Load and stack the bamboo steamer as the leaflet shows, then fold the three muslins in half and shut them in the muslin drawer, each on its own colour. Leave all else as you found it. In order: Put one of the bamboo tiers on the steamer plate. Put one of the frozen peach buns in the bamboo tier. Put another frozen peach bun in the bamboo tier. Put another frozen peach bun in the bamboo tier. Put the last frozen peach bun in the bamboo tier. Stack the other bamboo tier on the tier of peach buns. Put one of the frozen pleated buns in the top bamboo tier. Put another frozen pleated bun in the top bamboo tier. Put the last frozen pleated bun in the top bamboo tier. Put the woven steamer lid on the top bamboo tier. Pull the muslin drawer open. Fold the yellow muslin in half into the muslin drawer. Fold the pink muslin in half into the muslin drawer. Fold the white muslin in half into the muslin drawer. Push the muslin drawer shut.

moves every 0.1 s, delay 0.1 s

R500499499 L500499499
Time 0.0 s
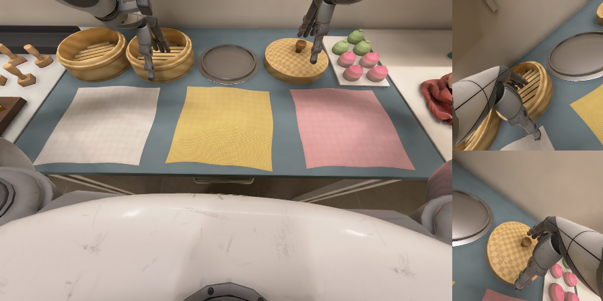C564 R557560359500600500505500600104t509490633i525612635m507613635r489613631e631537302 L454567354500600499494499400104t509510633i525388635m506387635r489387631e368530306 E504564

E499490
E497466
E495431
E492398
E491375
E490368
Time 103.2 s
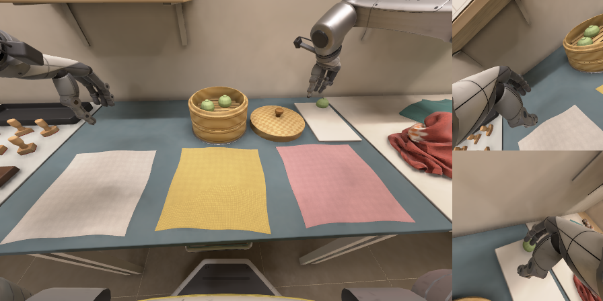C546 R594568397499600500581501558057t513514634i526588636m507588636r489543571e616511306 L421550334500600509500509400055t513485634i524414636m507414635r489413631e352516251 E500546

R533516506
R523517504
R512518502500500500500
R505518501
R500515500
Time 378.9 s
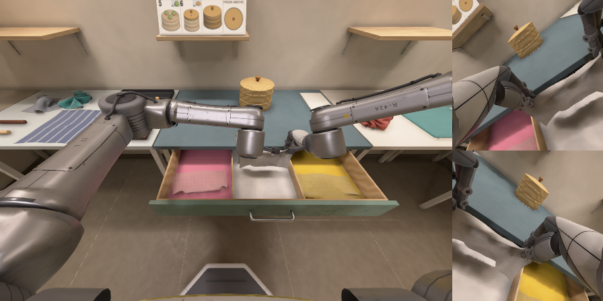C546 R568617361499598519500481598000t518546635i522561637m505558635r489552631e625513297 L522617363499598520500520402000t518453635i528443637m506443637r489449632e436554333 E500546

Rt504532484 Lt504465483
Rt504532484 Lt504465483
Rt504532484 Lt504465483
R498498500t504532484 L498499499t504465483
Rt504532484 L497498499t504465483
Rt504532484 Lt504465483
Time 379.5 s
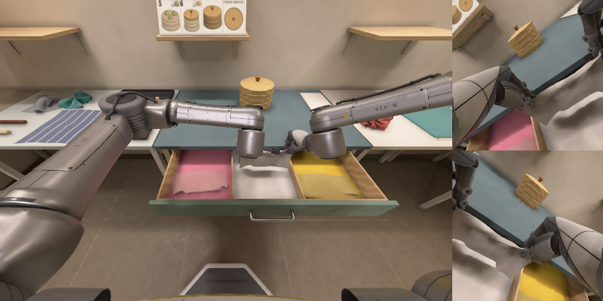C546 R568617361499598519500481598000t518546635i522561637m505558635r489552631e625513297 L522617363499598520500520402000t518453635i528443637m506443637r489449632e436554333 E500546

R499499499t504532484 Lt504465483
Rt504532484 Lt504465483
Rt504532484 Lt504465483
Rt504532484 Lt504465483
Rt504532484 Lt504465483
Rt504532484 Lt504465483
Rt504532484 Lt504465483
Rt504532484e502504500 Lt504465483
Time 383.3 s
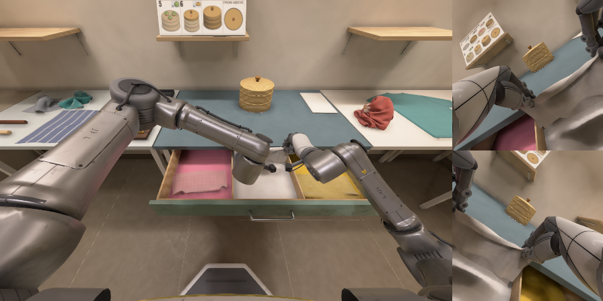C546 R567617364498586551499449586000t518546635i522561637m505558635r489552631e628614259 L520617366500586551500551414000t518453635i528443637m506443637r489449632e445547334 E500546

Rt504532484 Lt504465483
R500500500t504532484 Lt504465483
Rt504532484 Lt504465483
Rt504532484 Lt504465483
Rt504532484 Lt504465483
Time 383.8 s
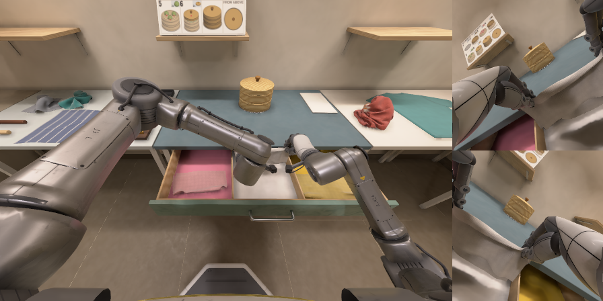C546 R568617364500585552499448585000t518546635i522561637m505558635r489552631e620623255 L521617366500585552501552415000t518453635i528443637m506443637r489449632e446547334 E500546

Rt504532484 Lt504465483
Rt504532484 Lt504465483
Rt504532484 Lt504465483
Rt504532484 Lt504465483
Rt504532484 Lt504465483
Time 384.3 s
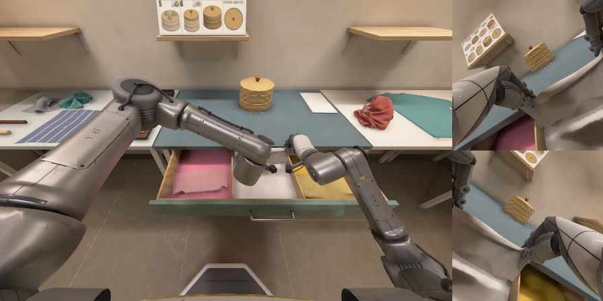C546 R568617364500585552499448585000t518546635i522561637m505558635r489552631e620624255 L521617366500585552501552415000t518453635i528443637m506443637r489449632e446547334 E500546

Rt504532484 Lt504465483
Rt504532484 Lt504465483
R499500499t504532484e497503500 Lt504465483
R499504500t504532484e485513495 L498503499t504465483e503497500
R499508499t504532484e473523490 L498508499t504465483e506496500
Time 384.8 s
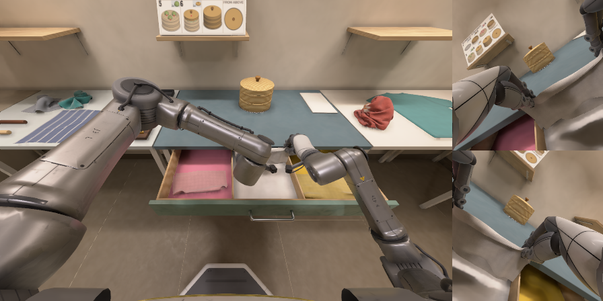C546 R568618364500585552499448585000t518546635i522561637m505558635r489552631e619624255 L521617366500585552501552415000t518453635i528443637m506443637r489449632e446546334 E500546

R500510497t504532484e470524487 L498510497t504465483e508497500
R500511495t504532484e473521485 L498510495t504465483e509498499
R500511493t504532484e475518484 L499510492t504465483e512496499
R499511491t504532484e478516483 L499512490t504465483e516494498
R500511487t504532484e485511481 L498511488t504465483e518492498
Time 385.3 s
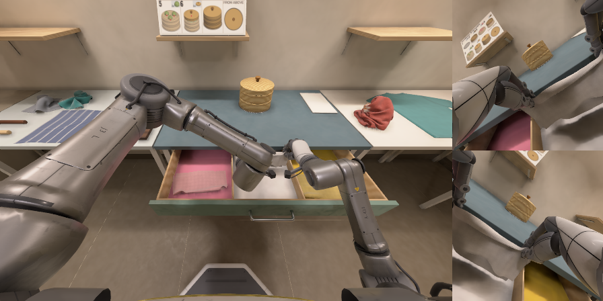C546 R568624362500585552499448585000t518546635i522561637m505558635r489552631e606634248 L521623364500585552501552415000t518453635i528443637m506443637r489449632e451545333 E500546

R501511484t504532484e493507479 L499510485t504465483e520492497
R500510482500500500500t504532484e494505479 L499510483499500501500t504465483e520493496
R499511482499500500500t504532484e494505480 L499512482498500501500t504465483e519495496
R498510483498500500500t504532484e495503483 L498511483498500500500t504465483e513500497
R498509484497500500500t504532484e498501486 L497511484497500500500t504465483
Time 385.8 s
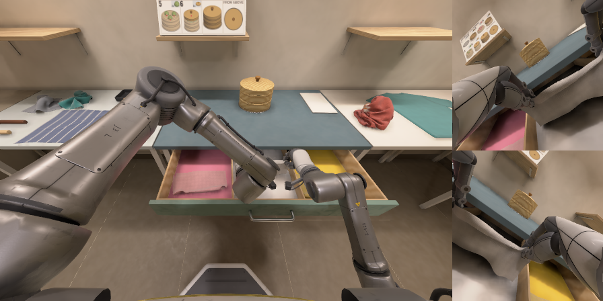C546 R568630354500586551500449586000t518546635i522561637m505558635r489552631e600639235 L521629356500586551500551414000t518453635i528443637m506443637r489449632e462541332 E500546

R498509484496500500500t504532484e503499488 L497510483496500500500t504465483
R499509483496500500500t504532484e512494490 L498510483495500501500t504465483
R500509484495500500500t504532484e520490493 L499510483495500501500t504465483
R501509486495500500500t504532484e521489496 L499508486495500500500t504465483
R500506491t504532484 L499505491t504465483
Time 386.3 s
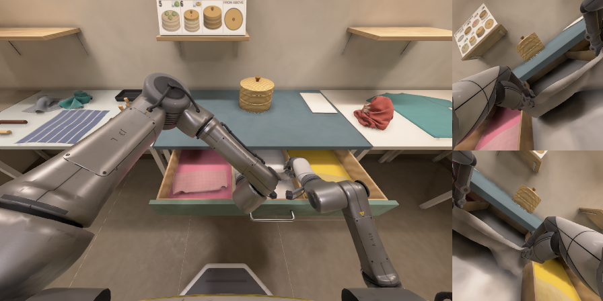C546 R568635346500589545500455589000t518546635i522561637m505558635r489552631e604637230 L521634349499589545500545411000t518453635i528443637m506443637r489449632e463544332 E500546

Rt504532484 Lt504465483
R499498499499500500500t504532484 Lt504465483
Rt504532484 Lt504465483
Rt504532484 Lt504465483
R500499500t504532484 Lt504465483
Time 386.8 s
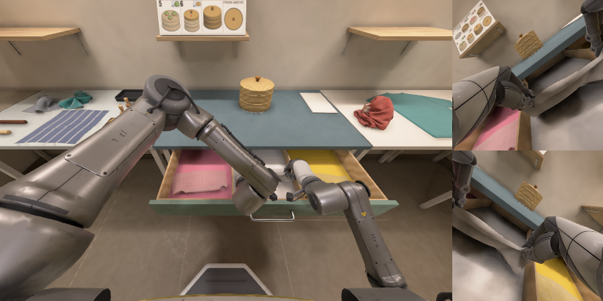C546 R568636345500590543500457590000t518546635i522561637m505558635r489552631e607636230 L521635347500590543500543410000t518453635i528443637m506443637r489449632e463545332 E500546

Rt504532484 Lt504465483
R499500497499499500500t504532484e507496502 L499501497498500500500t504465483
R499503492496499500500t504532484e516490504 L499504491495499500500t504465483
R499505487492500500500t504532484e523485507 L499506486492499500500t504465483
R499506485490500500500t504532484e526482512 L499507484490500500500t504465483
R499507485488500500500t504532484e527480515 L498507485489500500500t504465483
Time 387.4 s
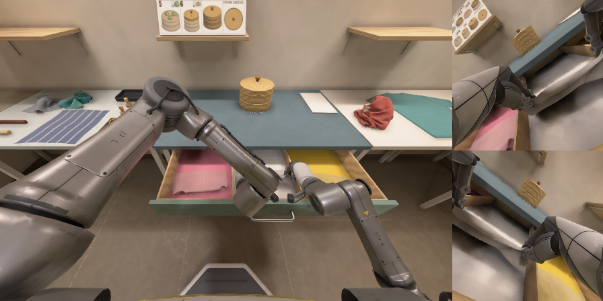C546 R568638340500594535500465594000t518547635i522561637m505558635r489552631e615631232 L521638342499594535500535406000t518453635i528443637m506443637r489449632e462547332 E500546

R499508486487500500500t504532484e526480519 L497508485488500500500t504465483
R499508488487500500500t504532484e521482519 L498509486487500500500t504465483
R499510488486500500500t504532484e516485519 L498510487486500500500t504465483
R499510490487500500500t504532484e514486518 L499509490487500500500t504465483
R499510492489500500500t504532485e513487517 L499509493489500500500t504465483
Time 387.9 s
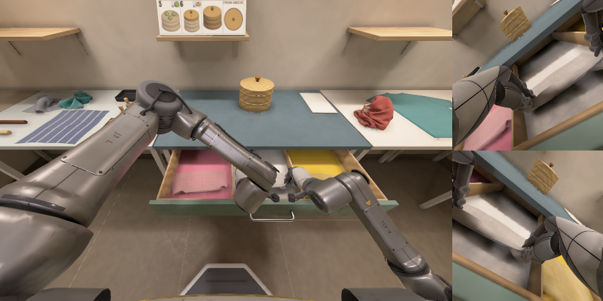C546 R567644333499599514500486599000t518547635i522561637m505559635r489552631e624623239 L520643335499599514501514401000t518453635i528443637m506443637r489449632e457549333 E500546

R500510495491500500500t504532485e509490514 L499509496491501500500t504465483
R500510497493500500500t504532485 L500509499493501499500t504465483
R500507499495500500500t504531484 L500507500495500499500t504465483
R499503500t504531484 Lt504466483
Rt504532484 Lt504466483
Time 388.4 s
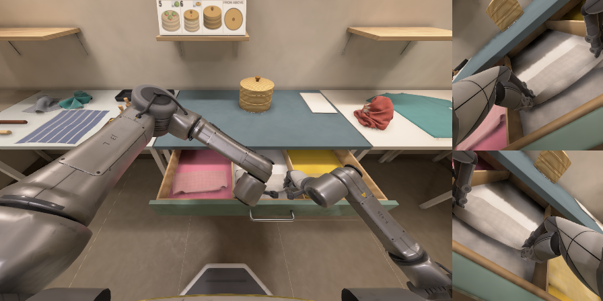C546 R568648332499600504500496600000t518547635i522562637m505559635r489552631e626620243 L521647334499600504500504400000t518453635i528442637m506443637r489449632e454551333 E500546

Rt504532485 Lt504466484
Rt504531485 Lt504466484
Rt504531485 Lt500495497
Rt504531485 Lt499505499
Rt504531485 Lt498509500m500512494
Rt504531485 Lt498514501
Rt504531485 Lt497516500
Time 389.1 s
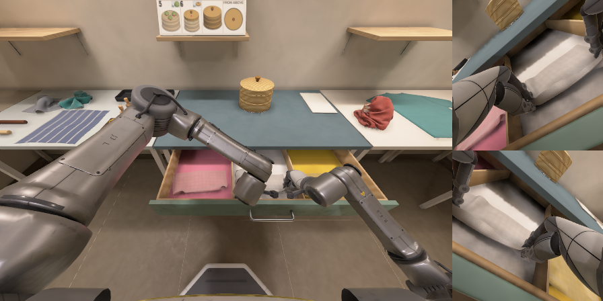C546 R567648332499600504500496600000t518547635i522562637m505559635r489552631e626620243 L521648334499600503500503400000t515467636i524454633m506453632r489449632e454551333 E500546

Rt504531485 Lt497516499
Rt504531485 Lt497516498
Rt504531485 L499499499t497517498
Rt504531485
Rt504531485 Lt499506499
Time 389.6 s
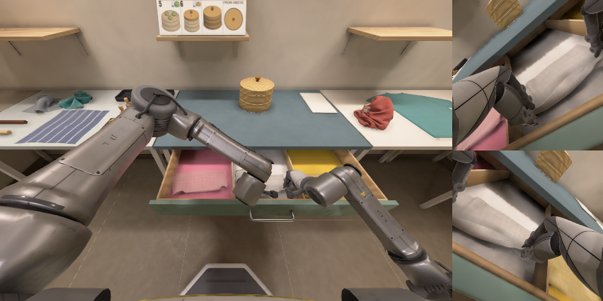C546 R568648332499600504500496600000t518547635i522562637m505559635r489552631e626620243 L521648334499600503500503400017t511493635i520464627m506455630r489449632e453551333 E500546

Rt504531485
Rt504531485
Rt504531485
Rt500499498
Rt498490501
Rt497485502
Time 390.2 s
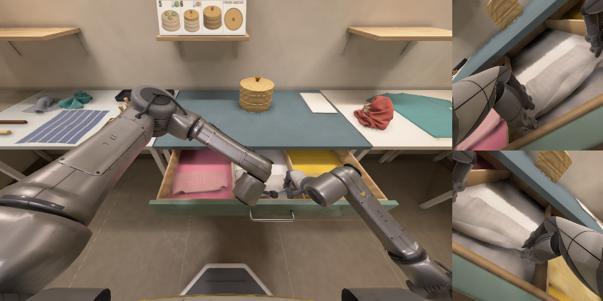C546 R568648332499600504500496600000t517542635i522557636m505556634r489552631e626620243 L521648334499600503500503400020t511496634i520464627m506455630r489449632e453551333 E500546

Rt497482501
Rt497484499
Rt498485499
Rt497483498
Rt498486498
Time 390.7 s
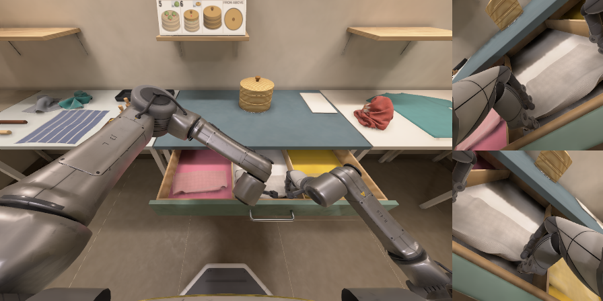C546 R568648332499600504500496600016t512513636i521538627m505551631r489552631e626620243 L521648334499600503500503400020t511496634i520464627m506455630r489449632e453551333 E500546

hold
hold
Rt500499500
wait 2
R500495499 L499496499
R500491499 L499492499
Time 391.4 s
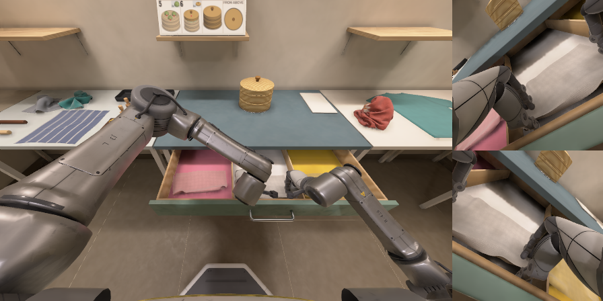C546 R568648332499600504500496600025t511503634i521538627m505551631r489552631e626620243 L521647334499600503500503400020t511496634i520464627m506455630r489449632e453551333 E500546

R500483500 L499483500
R501477501 L499476501
R501471504e503493519 L500470504
R500468507e501493524 L501468507
R498469511 L501470510
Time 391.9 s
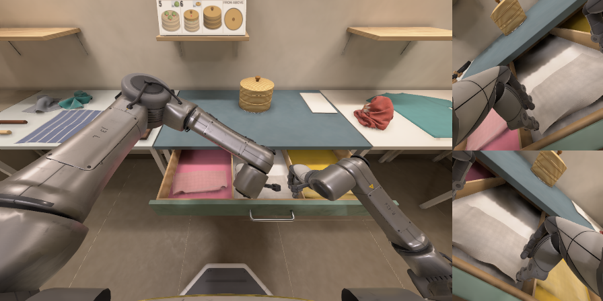C546 R568637333499600504500496600025t511503634i521538627m505551631r489552631e628617248 L521637335500600503500503400020t511496634i520464627m506455630r489449632e452544333 E500546

R498474511e506484527 L499474511
R499481509e508482522 L499482509
R500486506e508484515 L499488506
Re504491508 L499494502
hold
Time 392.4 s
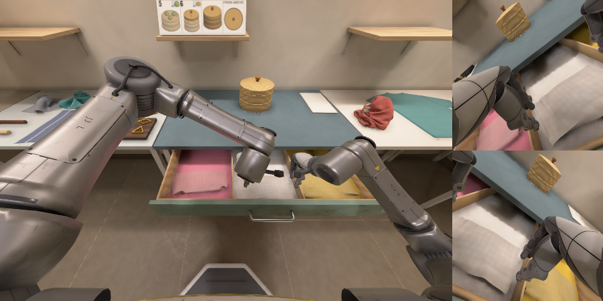C546 R568627338499600504500496600025t511503634i521538627m505551631r489552631e631610260 L521627340499600503500503400020t511496634i520464627m506455630r489449632e448536333 E500546

hold
R499498500
Ri501506502m500497497r500506500
Rm500489492r501506500
Ri501506502m500489492r501506500
Ri501504501m500490492r500506500
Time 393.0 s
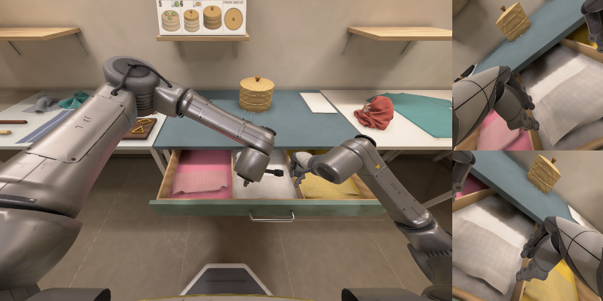C546 R568627338499600504500496600025t511503634i522543628m505546628r489557631e631610260 L521627340499600503500503400020t511496634i520464627m506455630r489449632e448536333 E500546

Ri500502500m500492492r500506500
Ri500500499m500494493r500506500
Rt500501500i500499498m500496494r500507500
Ri500498498m500498495r500508500
Ri499498498m500499496r500509501
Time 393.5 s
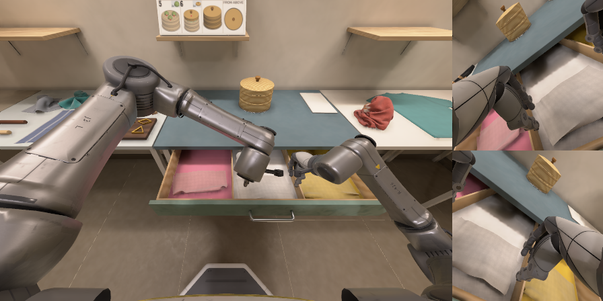C546 R568627338499600504500496600019t511504634i522545628m505533615r489566631e631610260 L521627340499600503500503400020t511496634i520464627m506455630r489449632e448536333 E500546

Ri499497497m500499496r500509501
Rm500499496r500509501
Ri500498497m500499496r500509500
Ri500498497m500500496r500509500
Ri500498497m500500496r499509499
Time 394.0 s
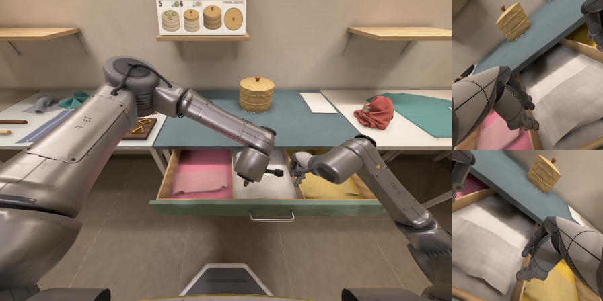C546 R568627338499600504500496600015t511504634i521541623m505531607r489582632e631610260 L521627340499600503500503400020t511496634i520464627m506455630r489449632e448536333 E500546

R499499498499500499500i500498497m500500496r499509499
R498500498498500499500i500498497m500500496
R498501497496499499500i500498497m500500496
R499502496495499498500i499498497m500500496
R499503495493500497500i499498497m500500496r500501500
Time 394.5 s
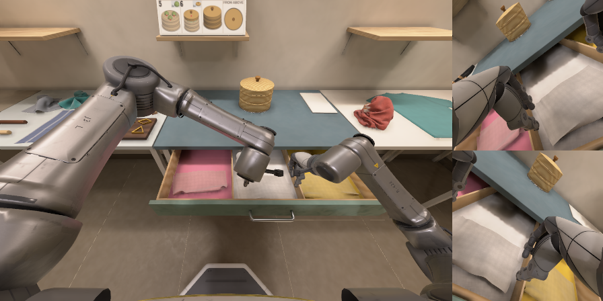C546 R568628337500600500499500600014t511504634i521538618m505531600r488592631e631609262 L521627340499600503500503400020t511496634i520464627m506455630r489449632e448536333 E500546

R498505495492500497500t500501500i500498497m500500496e501492514
R498507494491500497500i500499497m500500496e502489514
R498508494491500497500i500499497m500501496e503489513
R499509494491500497500i500499497m500501496e501491512
R499511494491499497500i500499497m500501497e501491512
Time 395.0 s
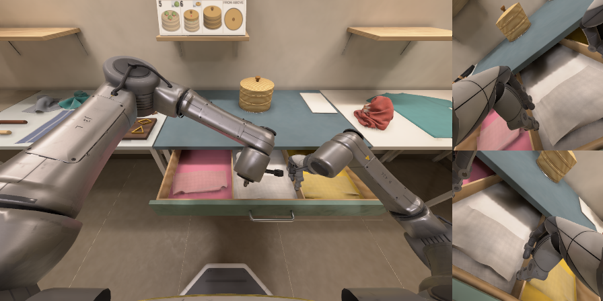C546 R568632334506599485499515599012t511505634i521535613m506532594r488593631e632604268 L521627340499600503500503400020t511496634i520464627m506455630r489449632e448536333 E500546

R499514495491499497500i500499497m500501497e503489511
R499516495492499498500i500499497m500501497e504487511
R499517495493500498500i500499497m500501497e503488509
R499516495493500498500i500499497m500501497e500495507
R500511496495500499500i500499497m500501497
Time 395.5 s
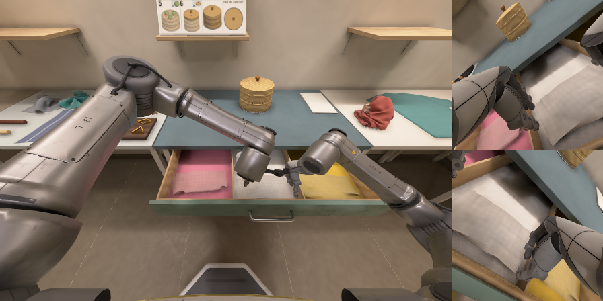C546 R568639331510596472499528596012t511505634i521533608m506533589r488593631e633600272 L521627340499600503500503400020t511496634i520464627m506455630r489449632e448536333 E500546

R500507497497500499500i500500497m500501497
Ri500500497m500502497
Ri500500497m500502497
Ri500500497m500502497
Ri500500496m500502496
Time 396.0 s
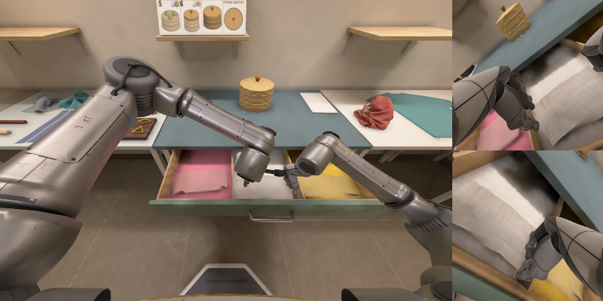C546 R568642330511594467500533594013t511505634i521533602m506536583r488593631e633600273 L521627340499600503500503400020t511496634i520464627m506455630r489449632e448536333 E500546

Ri500500496
R499501499i500500496m500502497
R499504500i500500496m500501498
R499507501i500500496
R500508501i500500496
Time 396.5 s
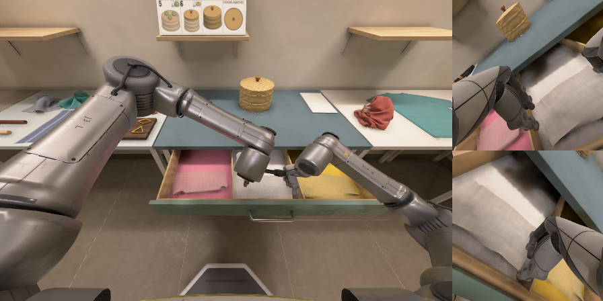C546 R568644330511594467500533594014t511505634i521533596m506538578r488593631e633600273 L521627340499600503500503400020t511496634i520464627m506455630r489449632e448536333 E500546

R500507501i500500496
R499505500i500500497
Ri500501497
Ri500501497
Ri500501497
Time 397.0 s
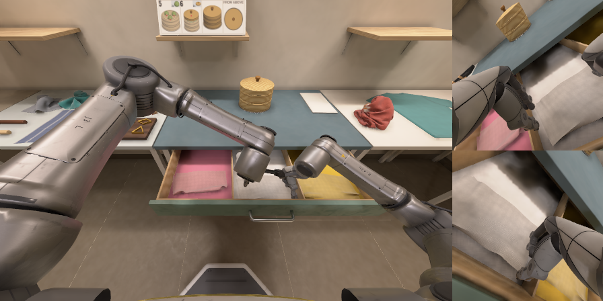C546 R568647331511594467500533594014t511505634i521533589m506538578r488593631e632601273 L521627340499600503500503400020t511496634i520464627m506455630r489449632e448536333 E500546

Ri500501497
Ri500501497
R499500499i500501497
R499502499i500501497
R498504499i500501497
R498506499i500501497
R499505499i500501497
